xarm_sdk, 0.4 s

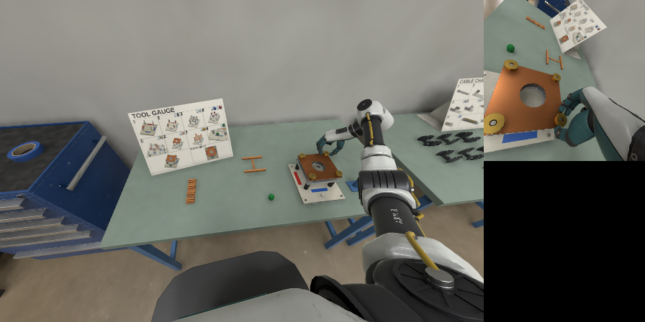R 506 -515 965, 0 0 -100, 58 82 0, 29, tips 15 25 124, 24 68 126, 6 68 125, -10 40 66, -22 39 59. Base. Head -12 48. Camera 74 -23 1502, 65 -14 -75, -21 -98 0
arm.set_servo_cartesian([505.7, -515.1, 965.0, -179.8, -0.1, 144.9])
arm.set_gripper_position(253)
arm.move_thumb(14.7, 24.6, 124.3)
arm.move_index(23.7, 68.2, 125.7)
arm.move_middle(6.2, 68.1, 125.1)
arm.move_ring(-9.9, 40.2, 66.0)
arm.move_little(-21.5, 39.4, 59.2)
base.move(0.0, 0.0, 0.0)
head.move(-12.0, 48.0)

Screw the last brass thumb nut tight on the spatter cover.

arm.set_servo_cartesian([506.6, -515.0, 963.8, -179.9, 0.3, 144.1])
arm.set_gripper_position(169)
arm.move_thumb(15.3, 27.6, 124.3)
arm.move_index(23.7, 61.0, 125.3)
arm.move_middle(6.2, 62.7, 125.1)
arm.move_ring(-9.9, 40.3, 65.6)
arm.move_little(-21.0, 39.5, 58.7)
base.move(0.1, -0.1, 0.0)
